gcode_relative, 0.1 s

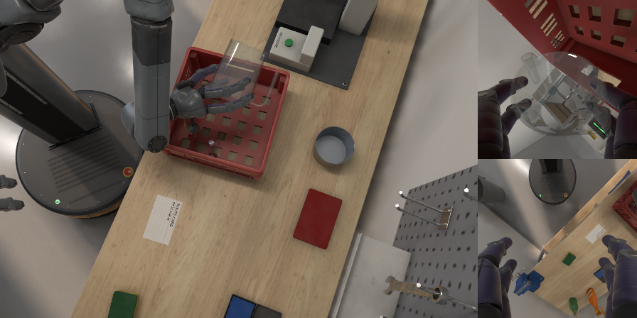R 450 51 433, 0 0 -100, 0 100 0, 151, tips 22 -87 176, 22 87 176, -22 87 176, -22 -87 176. L 308 640 167, -9 97 -23, -76 -21 -61, 105, tips 22 64 176, 22 -60 176, -22 -58 176, -22 63 176. Camera 715 472 1183, -20 9 -97, 41 91 0

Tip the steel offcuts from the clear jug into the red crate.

T2 G91 G1 X-0.4 Y-0.5 Z0.1 A-0.1 B1.8 C-0.4 S90.2
